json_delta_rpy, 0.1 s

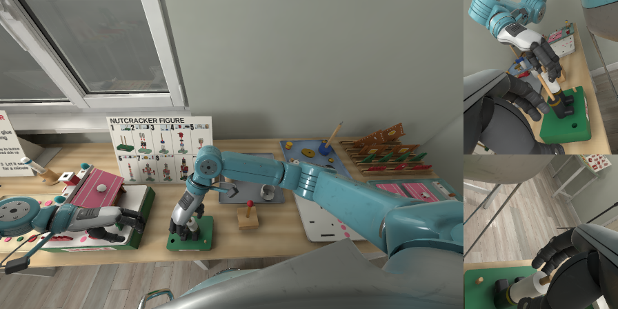R 301 52 129, 1 2 -100, -49 87 1, 40, tips 15 19 124, 24 74 125, 6 75 125. L 316 225 141, -21 -29 -93, -19 95 -25, 43, tips 15 -18 124, 24 -76 126, 7 -76 126. Base. Head -16 48. Camera 111 -21 624, 64 -18 -74, -28 -96 0

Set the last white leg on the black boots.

{"right": {"position": {"x": -5.1, "y": -10.4, "z": 9.0}, "rotation": {"roll": 0.0, "pitch": 0.0, "yaw": -2.0}}, "left": {"grip": 0.44}}
